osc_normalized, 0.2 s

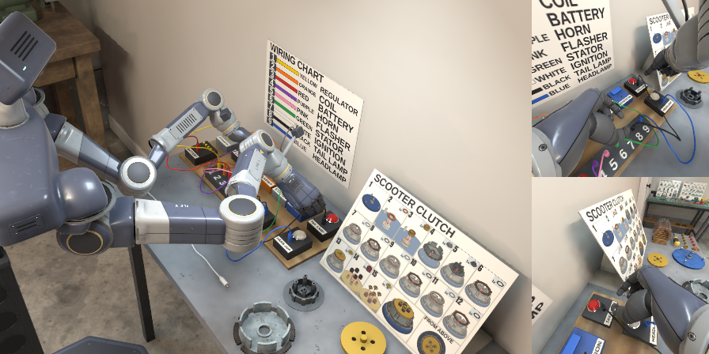R 669 -232 141, 53 3 -85, 3 -100 -2, 8, tips 15 30 124, 15 63 125, 7 43 74, -10 40 66, -21 39 59. L 600 -41 143, -25 -50 -83, -92 39 4, 8, tips 15 -30 125, 15 -63 125, 6 -43 74, -10 -40 66, -21 -39 60. Base. Camera -93 -1022 1114, 46 62 -63, 82 -57 4

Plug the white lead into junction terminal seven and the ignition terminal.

[-0.093, 0.006, 0.094, -0.136, 0.089, 0.121, 0.83, 0.000, 0.000, 0.000, 0.000, 0.000, 0.000, 0.000, 0.000, 0.000, 0.000, 0.000, 0.000, 0.000, 0.000, 0.000, -0.091, 0.184, 0.203, 0.014, -0.008, 0.004, 0.83, 0.000, 0.000, 0.000, 0.000, 0.000, 0.000, 0.000, 0.000, 0.000, 0.000, 0.000, 0.000, 0.000, 0.000, 0.000, 0.000, 0.000, 0.000]
